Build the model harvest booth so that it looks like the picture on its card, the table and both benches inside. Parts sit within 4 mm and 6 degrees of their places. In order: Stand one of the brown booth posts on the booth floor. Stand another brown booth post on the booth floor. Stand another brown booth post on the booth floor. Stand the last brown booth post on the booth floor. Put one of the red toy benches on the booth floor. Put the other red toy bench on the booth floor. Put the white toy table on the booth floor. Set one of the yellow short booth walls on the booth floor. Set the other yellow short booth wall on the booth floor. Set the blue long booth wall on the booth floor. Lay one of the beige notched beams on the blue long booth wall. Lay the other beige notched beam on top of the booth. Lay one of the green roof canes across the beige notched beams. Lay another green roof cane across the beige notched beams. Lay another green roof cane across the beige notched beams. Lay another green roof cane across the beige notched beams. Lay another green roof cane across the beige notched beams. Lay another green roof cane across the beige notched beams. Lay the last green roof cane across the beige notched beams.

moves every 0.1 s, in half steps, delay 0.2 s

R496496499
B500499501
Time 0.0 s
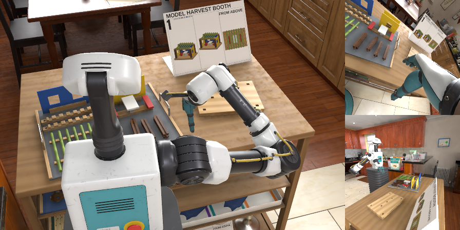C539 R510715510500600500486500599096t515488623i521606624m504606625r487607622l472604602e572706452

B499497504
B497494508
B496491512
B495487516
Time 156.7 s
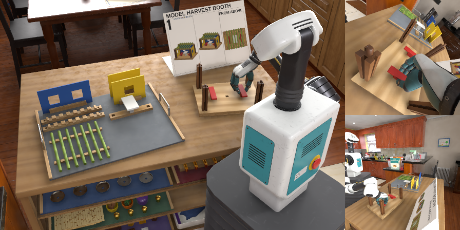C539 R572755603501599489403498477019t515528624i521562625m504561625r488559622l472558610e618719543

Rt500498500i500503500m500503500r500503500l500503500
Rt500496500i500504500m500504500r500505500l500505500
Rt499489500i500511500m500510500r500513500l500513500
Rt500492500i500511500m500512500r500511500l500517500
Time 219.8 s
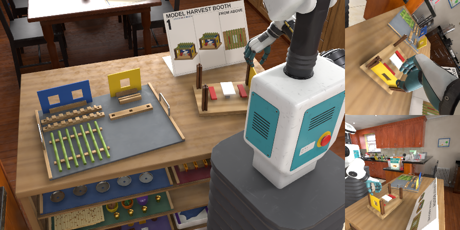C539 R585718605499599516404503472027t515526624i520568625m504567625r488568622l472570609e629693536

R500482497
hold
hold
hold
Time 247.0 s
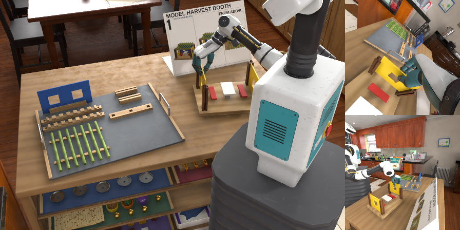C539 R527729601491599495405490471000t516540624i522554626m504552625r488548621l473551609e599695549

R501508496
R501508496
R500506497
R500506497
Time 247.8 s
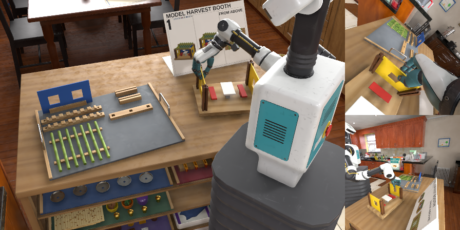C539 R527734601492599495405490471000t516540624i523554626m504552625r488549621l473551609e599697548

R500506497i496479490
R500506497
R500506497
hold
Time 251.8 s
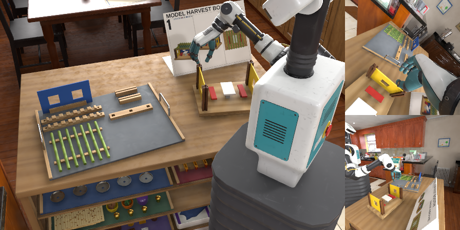C539 R526713600491599495405490470026t515526624i521568625m504567625r487568622l473570609e598690553

R487498497500500497500 B525527551
B529532560
B531534563
B529532560
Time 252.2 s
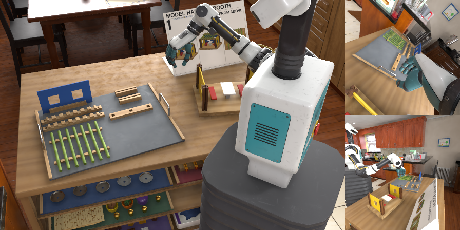C539 R490713590493599493410490457026t515526624i521568625m504567625r487568622l473570609e568691553

B525527551
B517518536
B509509519
B506504511
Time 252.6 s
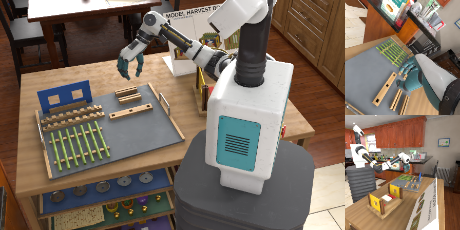C539 R452713572495600493418491444026t515526624i521568625m504568625r487568622l473570609e537690549

B511505518
B521510533
R480500489 B530515547
B536519555
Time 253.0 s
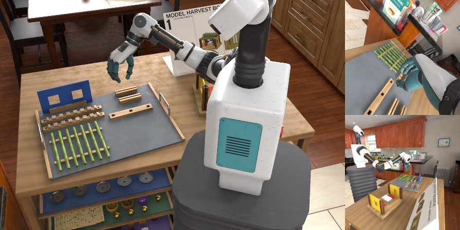C539 R437713565494599492423490437026t515526624i521568625m504568625r487568622l473570609e523690547

B539520559
B536519556
B531516548
B523512537
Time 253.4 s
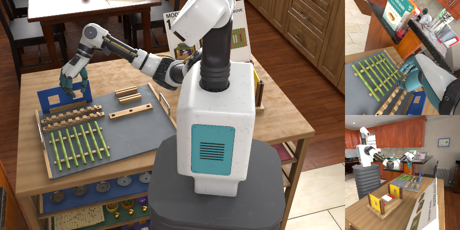C539 R398714543497600491433491426026t515526624i521568625m504568625r487568622l473570609e486690539

B513507522
hold
hold
hold
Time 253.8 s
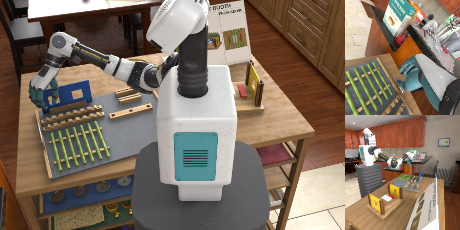C539 R385713531497600491439491421026t515526624i521568625m504568625r487568622l473570609e473690535

hold
hold
hold
hold
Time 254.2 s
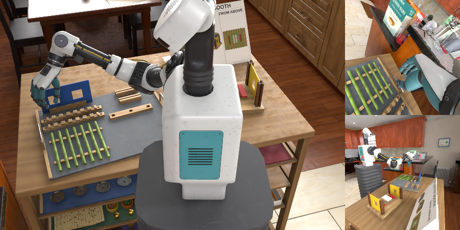C539 R386713532497600491439490422026t515526624i521568625m504568625r487568622l473570609e472690534

hold
hold
R504496501500502500500
R502496504500506500500
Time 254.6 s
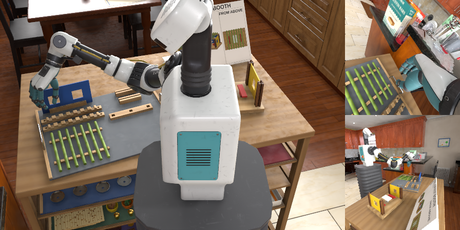C539 R385713532497600491439491422026t515526624i521568625m504568625r487568622l473570609e472690534

R501496511500514500500
R502498517501518498500
R502498522501524498500
R502498527501528498500
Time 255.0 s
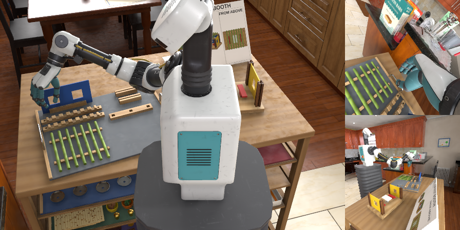C539 R385714535497600491431491429026t515526624i521568625m504568625r487568622l473570609e474690536

R501500531500532500500
R501500534500534500500
R501500534501534498500
R501500531501534498500
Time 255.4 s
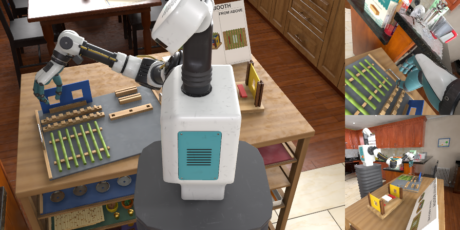C539 R385714543495600492415492447026t515526624i521568625m504568625r487568622l473570609e480688539

R501500531501534498500
R499498533501534498500
R498500534501534498500
R500500536501534498500
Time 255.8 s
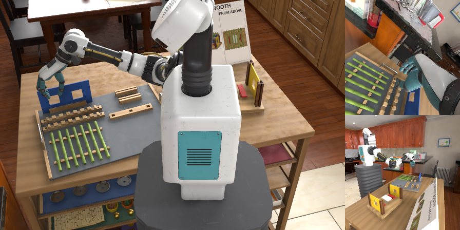C539 R385715550495600494405494470026t515526624i521568625m504568625r487568622l473570609e484687542

R501500534501534498500
R501498534501534498500
R498498534501534498500
R498498534501534498500
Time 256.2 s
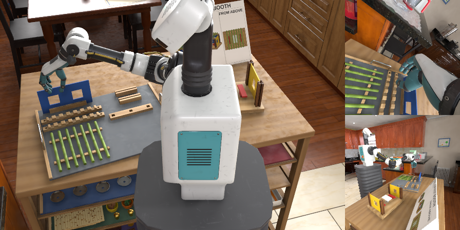C539 R385715558495600495400495495026t515526624i521568625m504568625r487568622l473570609e486687542

R498500532501532498500
R499498533501532498500
R501500534501534498500
R501500534501534498500
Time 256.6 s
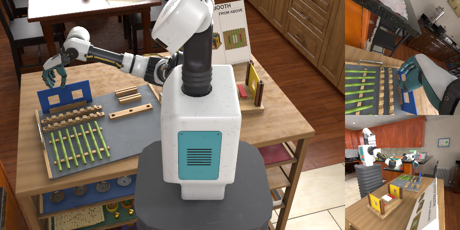C539 R384716566495600497402496520026t515526624i521568625m504568625r487568622l473570609e485689541

R502500532501534498500
R501500531501534498500
R499500533502534497500
R499500533501534496500
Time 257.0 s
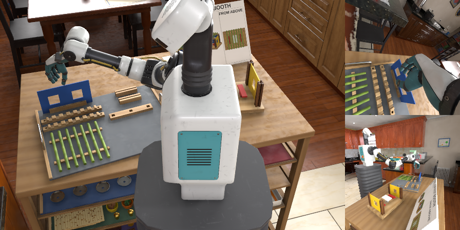C539 R384717574496600498410497544026t515526624i521568625m504568625r487568622l473570609e482691538

R498498532501532498500
R499498533501532498500
R501500534501534498500
R501502531501534498500
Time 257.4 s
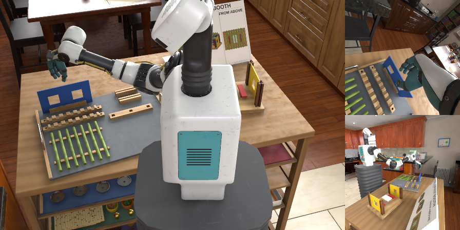C539 R384717582498600499424499565026t515526624i521568625m504568625r487568622l473570609e475692535

R502508527502532497500
R501514524501528498500
R499518520501526498500
R500522516501522498500
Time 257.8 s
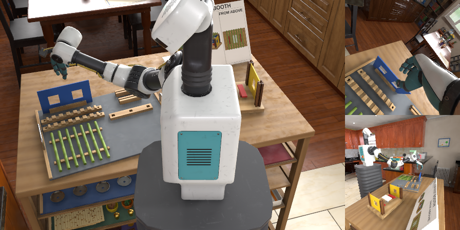C539 R383720588499600499438500579026t515526624i521568625m504568625r487568622l473570609e468692530

R502524510501518498500
R502520507503512500500
R503514502503508500500
R503506500500506500500
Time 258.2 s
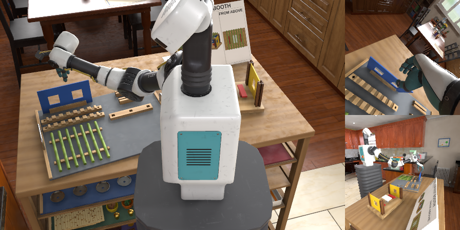C539 R383725591500600500450500586026t515526624i521568625m504568625r487568622l473570609e464692527

R503500500
hold
hold
hold
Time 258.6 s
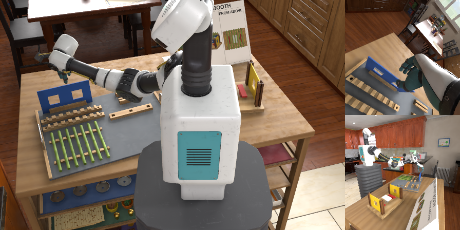C539 R383727591500600500452500588026t515526624i521568625m504568625r487568622l473570609e463692526

R502496497
R501500496
R501502496
R501504496
R499506494
R501508493
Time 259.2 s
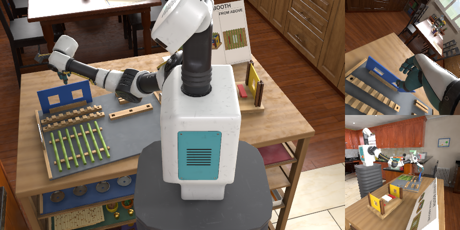C539 R383728591500600500452500588026t515526624i521568625m504568625r487568622l473570609e462692526

R501508493
R501506496
R501506496
R501506496
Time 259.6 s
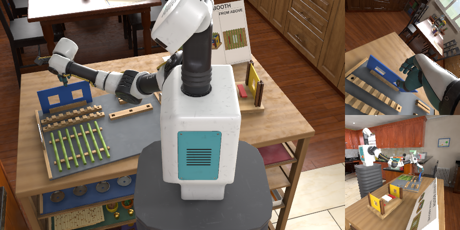C539 R382730590500600500452500588026t515526624i521568625m504568625r487568622l473570609e462693525

R502506497
R502506497
R502506497
R504506498
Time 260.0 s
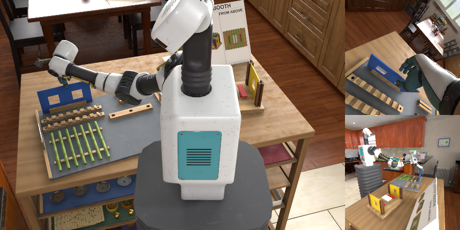C539 R382733590500600500452500588026t515526624i521568625m504568625r487568622l473570609e462693524

R504506498
R502508497
R501508498
R501506498
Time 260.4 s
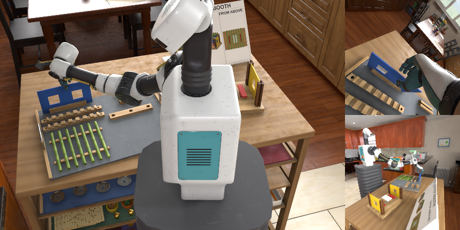C539 R382735590500600500452500588026t515526624i521568625m504568625r487568622l473570609e462694524

R502506497
R502506497
R502506497
R502504497502500501500
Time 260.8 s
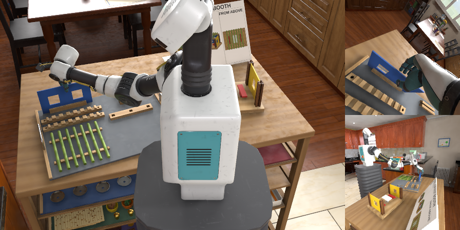C539 R382737590500600500452500588026t515526624i521568625m504568625r487568622l473570609e462694523

R502502497
hold
hold
hold
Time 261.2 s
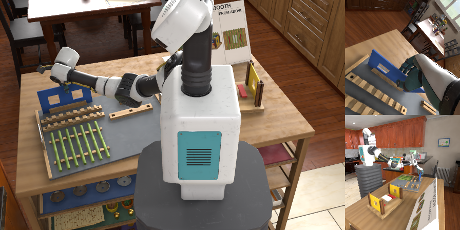C539 R382739590500600500452500588026t515526624i521568625m504568625r487568622l473570609e462695523

Rt500505500i500496500m500496500r500494500l500495500
hold
R504496495t500505500i500496500m500496500r500494500l500495500
Rt500505500i500495500m500495500r500494500l500495500
Rt500504500r500494500l500495500
Rt500505500i500495500m500495500r500494500l500495500
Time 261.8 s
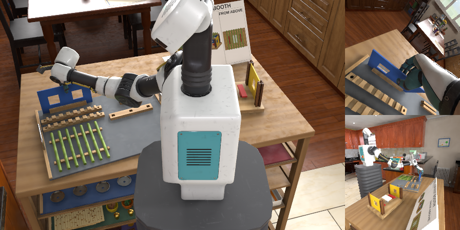C539 R382739590500600500452499588017t515531625i521563625m504563625r487562622l473565609e462695523

Rt500505500i500495500m500495500r500494499l500495500
Rt500505500i500495500m500495500r500494499l500495500
Rt500505500i500495500m500495500l500495500
Rt500502500m500495500l500496500
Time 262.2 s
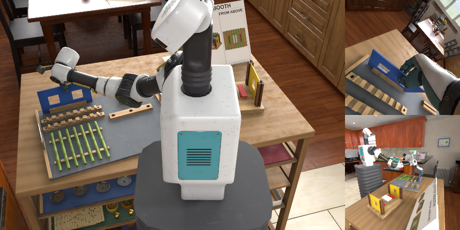C539 R382739590500600500452500588004t515538625i521557626m504556625r487553621l472557609e462695523

Rt500506498i499497499m500499500r501500500l500496500
Rt502520492i499491496m500497498r501498499
Rt503531485i499485493m501494496r501497499
Rt504534482i499481491m501491495r501496498
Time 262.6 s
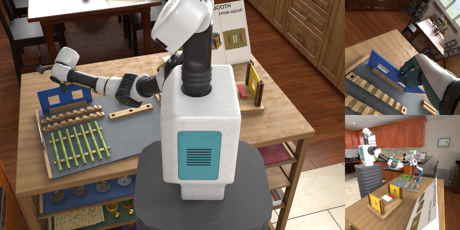C539 R382739590500600500452500588000t516539625i521555626m504554625r488552621l472552609e462695523

Rl500499500
Rr500495498
Rr500496498
Ri503481491
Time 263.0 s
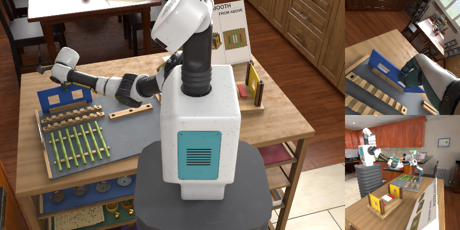C539 R382739590500600500452500588000t516541624i516555625m505554625r487552621l472551609e462695523

hold
hold
R502492497500500500500t501532483i497482492
R502490497
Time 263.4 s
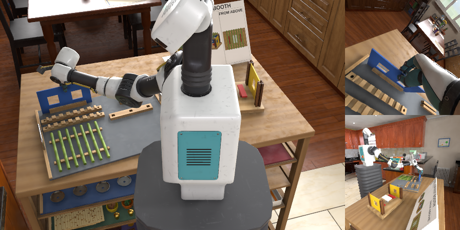C539 R382739590500600500452499588000t519541624i524554625m505553625r487551621l472551609e462695523

R504486498500498500500
R504484498t496534482i491484492
R502482497500496500500
R502478497500496500500
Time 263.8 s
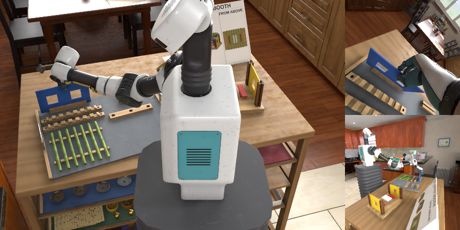C539 R383737590500600500451500587000t520540624i527554625m505552624r488550621l472551609e463695524

R502474497500496500500t499532483i497481491
R504470498500496500500
R504464498500496500500
R504456498500494500500
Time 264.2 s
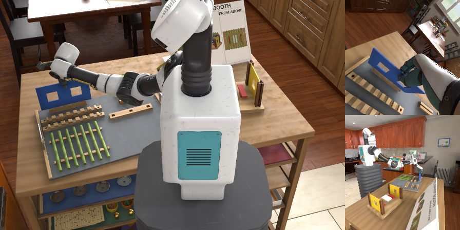C539 R382733590500600500448500586000t517541624i523555625m505553625r487551621l472551609e463694525

R502444497500494500500
R501438496500492500500
R499434492500490500500
R497436488500486500500
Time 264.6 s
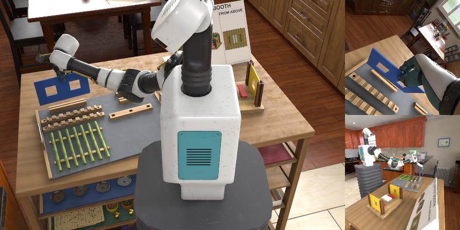C539 R382723590500600501444500583000t518541624i524555625m505553625r487551621l472551609e464692528

R494440485500480500500
R491448480500476500500
R487458474500472500500
R487464472498470499500
